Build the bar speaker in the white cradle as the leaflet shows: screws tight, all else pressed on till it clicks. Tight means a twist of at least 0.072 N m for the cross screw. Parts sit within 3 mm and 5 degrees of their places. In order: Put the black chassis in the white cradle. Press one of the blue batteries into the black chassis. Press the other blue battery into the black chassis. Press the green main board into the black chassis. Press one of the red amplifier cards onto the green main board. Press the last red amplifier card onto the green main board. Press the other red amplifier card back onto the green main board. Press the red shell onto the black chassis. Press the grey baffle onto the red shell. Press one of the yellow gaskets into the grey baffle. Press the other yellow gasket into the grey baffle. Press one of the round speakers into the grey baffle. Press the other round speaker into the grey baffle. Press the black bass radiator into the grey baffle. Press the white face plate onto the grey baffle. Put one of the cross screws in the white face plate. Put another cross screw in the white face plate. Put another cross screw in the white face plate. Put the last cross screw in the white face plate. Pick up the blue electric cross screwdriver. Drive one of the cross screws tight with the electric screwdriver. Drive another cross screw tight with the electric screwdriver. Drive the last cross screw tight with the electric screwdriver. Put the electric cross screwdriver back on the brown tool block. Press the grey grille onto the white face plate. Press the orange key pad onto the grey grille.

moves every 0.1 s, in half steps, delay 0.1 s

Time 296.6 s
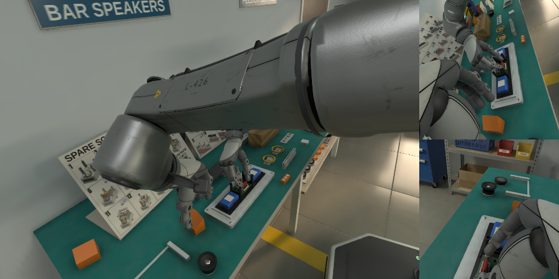C530 R513627400534588467433497425014t515529634i517572635m507547581r489543571e592566466 L481586336500600500470500405066t512490634i526408635m507408635r489456571e542504275

hold
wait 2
Rt501504500i500497500
Rt501506500i500495500
hold
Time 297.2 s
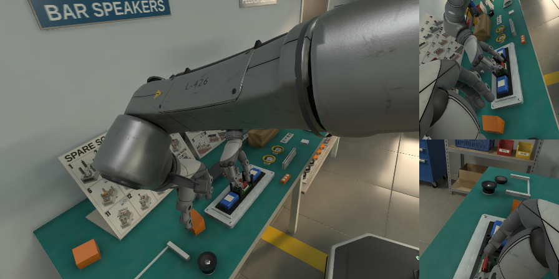C530 R513627400534588467433497425012t515531634i517570636m507547581r489543571e592566466 L481586336500600500470500405066t512490634i526408635m507408635r489456571e542504275

Rt500501499i500498499
Rt500503499i500497499m500500498r500500499
Rt500503499m500500497r500500497
Rt500505499i500497499m500500497
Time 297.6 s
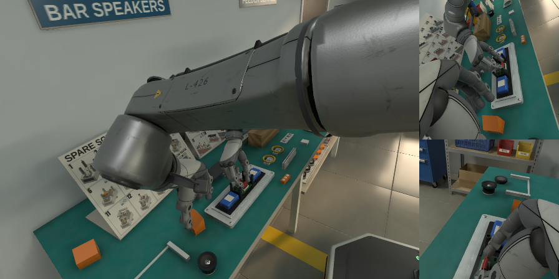C530 R513627400534588467433497425010t515532634i517569635m507547580r489543571e592566466 L481586336500600500470500405066t512490634i526408635m507408635r489456571e542504275

Rt500504499m500500497
hold
hold
R503496500
R503494500
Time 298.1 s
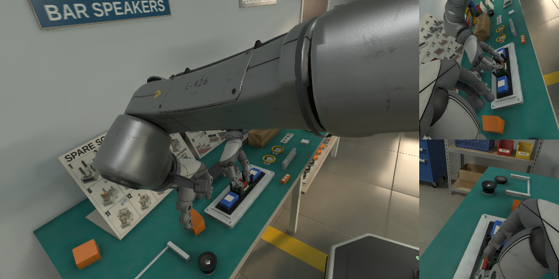C530 R513627400534588467433497425010t516532634i517569635m507547576r489543568e592566466 L481586336500600500470500405066t512490634i526408635m507408635r489456571e542504275

R503494500
R503494500
hold
R504494501
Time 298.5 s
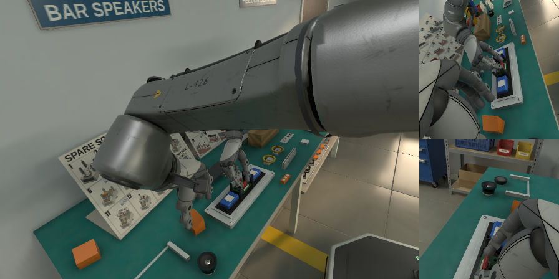C530 R513626400534588467433497425010t516532634i517569635m507547576r489543568e592566466 L481586336500600500470500405066t512490634i526408635m507408635r489456571e542504275

hold
hold
R503498500
hold
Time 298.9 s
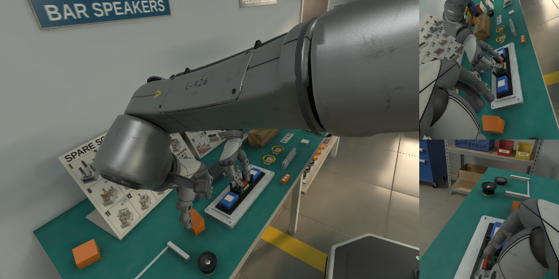C530 R513626400533588467433497425010t516532634i517569635m507547576r489543568e592566467 L481586336500600500470500405066t512490634i526408635m507408635r489456571e542504275

hold
hold
R504494501
R504490501
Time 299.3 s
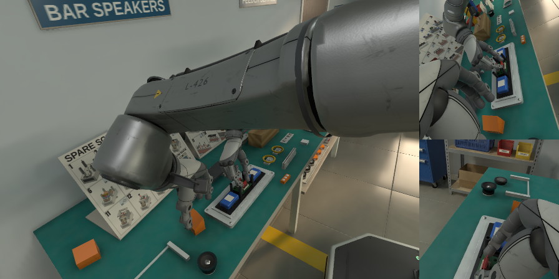C530 R513626400534588467433497425010t516532634i517569635m507547576r489543568e592566467 L481586336500600500470500405066t512490634i526408635m507408635r489456571e542504275

R502488501
R502488501
R504490501
R504490501
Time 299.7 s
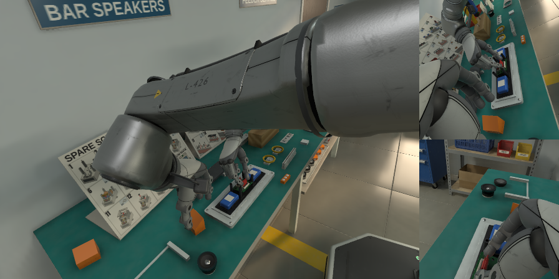C530 R513624400533588467433497425010t516532634i517569635m507547576r489543568e592565468 L481586335501600500470500405066t512490634i526408635m507408635r489456571e542504275

Rt499504500i500496500r500501499
Rt499504500
Rt499504499
Rt499504499
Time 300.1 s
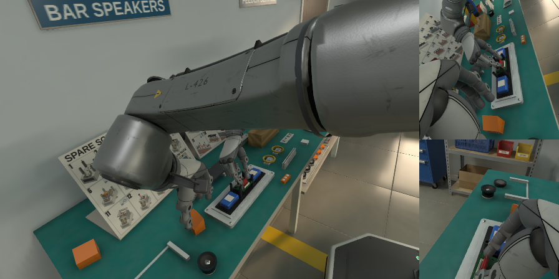C530 R513623400533588467433497426010t515532635i516569636m507547576r489544567e592565468 L481586336500600500470500405066t512490634i526408635m507408635r489456571e542504275

Rt499504499
Rt499504499
Rt499504499
Rt499504499
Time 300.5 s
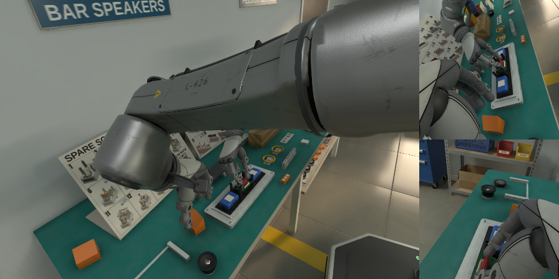C530 R513623400534588467433497425010t516532635i516569636m507547576r489544567e592565468 L481586336500600500470500405066t512490634i526408635m507408635r489456571e542504275

Rt499506498i501494498m500500499r500500499
R504496501500500503500t499506498i501493498m500500498r500500498
R504496501502500504500t499508498i501492498m500500497r500500497
Rt499508498
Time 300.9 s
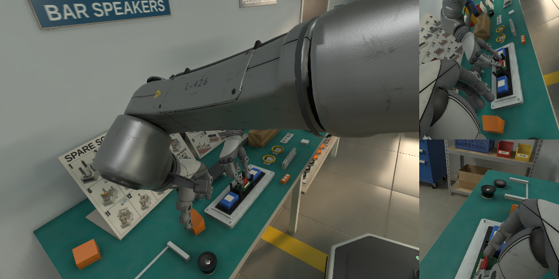C530 R513623400532589467433497425009t516532634i517568636m507547574r489544565e592565469 L481586336501600500470500405066t512490634i526408635m507408635r489456571e542504275

R504498498503500503500t499508498m500500498r500501498
Rt499508498
R503498500502500504500t499508498
Rt499508498
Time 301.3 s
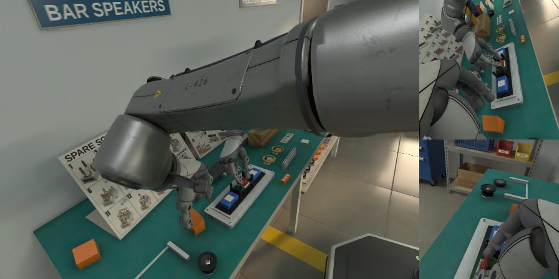C530 R513623400531590469434497425009t516532634i516568636m507547572r489545564e593565469 L481586335501600500470500405066t512490634i526408635m507408635r489456571e542504275

R506498500500500503500t499508498
R506498500502500504500t499508498
Rt499508498
R504498501503498503500t499507498m500500499
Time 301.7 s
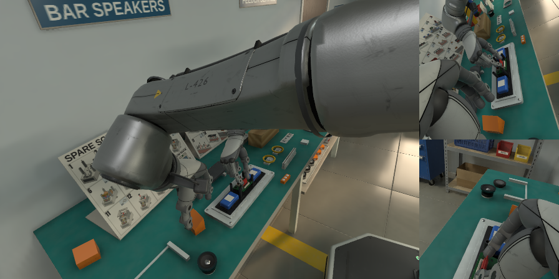C530 R513623400529591470434496425009t516532634i516568636m507547572r489545564e593565470 L481586336500600500470500405066t512490634i526408635m507408635r489456571e542504275

Rt498507498
R503498500500500503500t498507498
R503498500502500504500t498508498
Rt498508498
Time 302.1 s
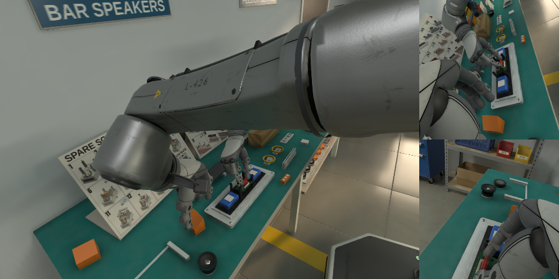C530 R513624400527592471434496425009t516532634i516568636m507547571r489545564e593565471 L481586336501600500470500405066t512490634i526408635m507408635r489456571e542504275

R504496498503500503500t498508498
Rt498508498
R503496500502500504500t498508498
R504498501t498508498
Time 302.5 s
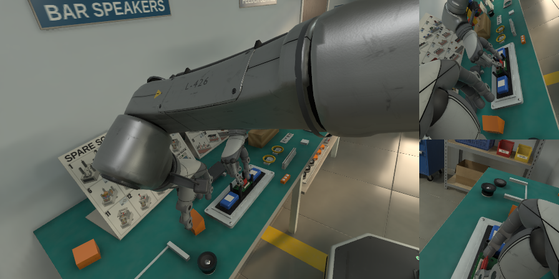C530 R513624400525593473434496425009t516532634i516568636m507547571r489545564e594565471 L481586335500600500470500405066t512490634i526408635m507408635r489456571e542504275

R504498501500498503500t498508498
R504498501502498504500t498508498
R504498498t498508498
R506498500502500501500t498508498
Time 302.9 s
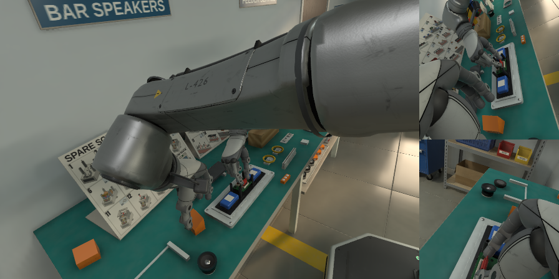C530 R513624400523594474435495424009t516532634i516568636m507547571r489545564e594565472 L481586336500600500470500405066t512490634i526408635m507408635r489456571e542504275

R504498501503500503500t498508498
Rt498508498
R503498500500500503500t498508498
R503498500502500504500t498508498
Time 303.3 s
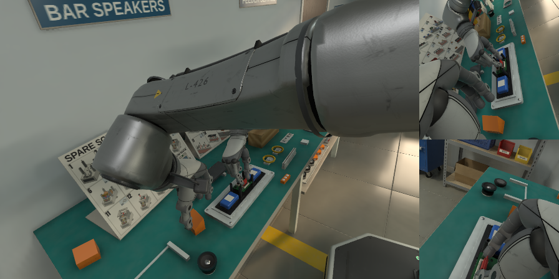C530 R513624400522594475435495424009t516532634i516568636m507547571r489545564e594565473 L481586336500600500470500405066t512490634i526408635m507408635r489456571e542504275

R504498501t498507498
Rt498507498
Rt498508498
Rt498508498
Rt498508498
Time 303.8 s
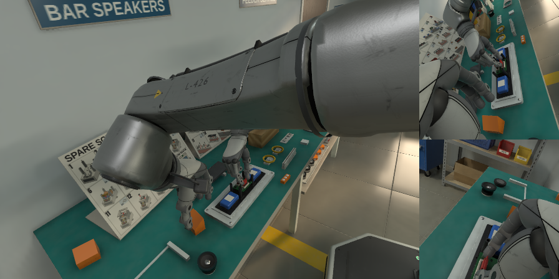C530 R513624400521595476435495424009t516532634i516568636m507547571r489545564e594565473 L481586336500600500470500405066t512490634i526408635m507408635r489456571e542504275

Rt498508498
R503498500t498508498
R503498500502500501500t498508498
R503498500t498508498
R503498500503500500500t498508498
R503500500t498508498
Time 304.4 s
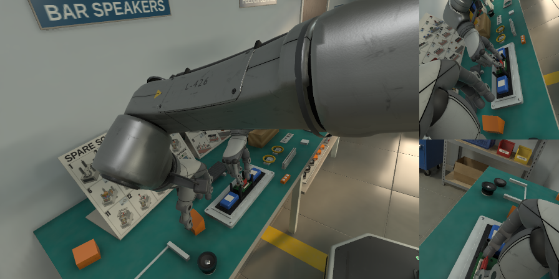C530 R513624400521595477435495424009t516532634i516568636m507547571r489545564e594565473 L481586336500600500470500405066t512490634i526408635m507408635r489456571e542504275

R503500500503502500500t498508498
Rt498508498
R503498500t498508498
R503500500t498507498
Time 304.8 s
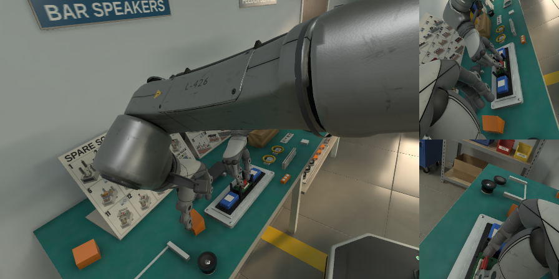C530 R513625400521595478435497424009t516532634i516568636m507547571r489545564e594564473 L481586336500600500470500405066t512490634i526408635m507408635r489456571e542504275

R503502500502500501500t498507498
R503502500t498508498
R503500500t498508499
Rt498508499
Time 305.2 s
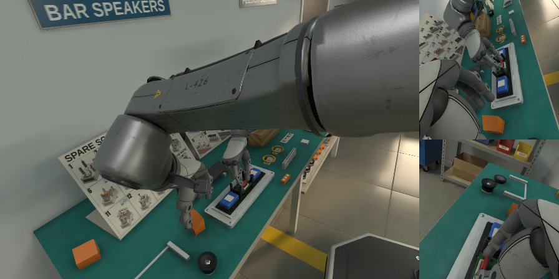C530 R513625400520596479435497424009t516532634i516568636m507547571r489545564e594565472 L481586336500600500470500405066t512490634i526408635m507408635r489456571e542504275

Rt498508498
Rt498508498
Rt498508498
Rt498509498i501492498
R503500500t498509498m500500499r500500499
R503502500t498509498
R504502501t498509498m500501499
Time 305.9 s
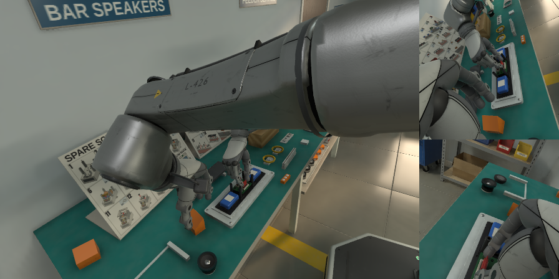C530 R513626400520596479435497424009t515532635i516568636m507547571r489545563e594565472 L481586336500600500470500405066t512490634i526408635m507408635r489456571e542504275

R503500503t498509498r500500499
R503500503t498509498
R503502500t498509498
R503502500t498509498
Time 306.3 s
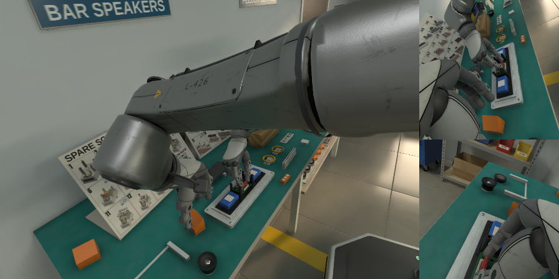C530 R513626400520596479435497424010t515532635i516568636m507548570r489545562e594565472 L481586336500600500470500405066t512490634i526408635m507408635r489456571e542504275

Rt498509498
Rt498509498
Rt498509498
Rt498509498
Rt498509498
R503500500t498512496i502489497m500500499r500501499
R503502500t498513496i502488496m500500498
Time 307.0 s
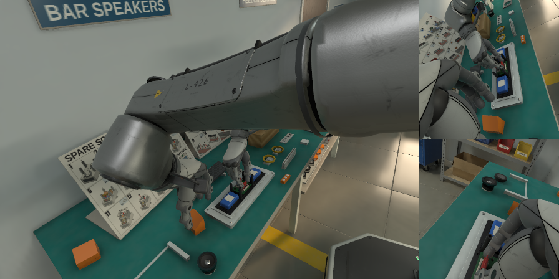C530 R513627400520596479435497424010t515532635i516568636m507548570r489545562e594565472 L481586336500600500470500405066t512490634i526408635m507408635r489456571e542504275

Rt498513496
R503502503t498512497
Rt498512497
Rt498512497r500500499
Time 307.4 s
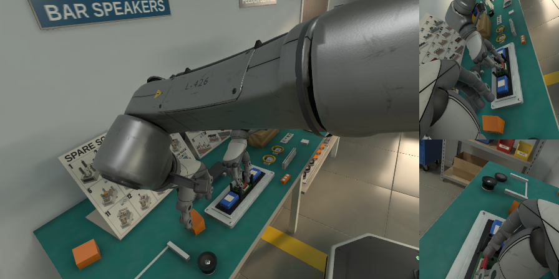C530 R513627400520596479435497424009t516533635i517568635m507548568r489546561e594566472 L481586335500600500470500405066t512490634i526408635m507408635r489456571e542504275

R503500500t498512497
Rt498512497
Rt498513496i502489497
Rt498513496
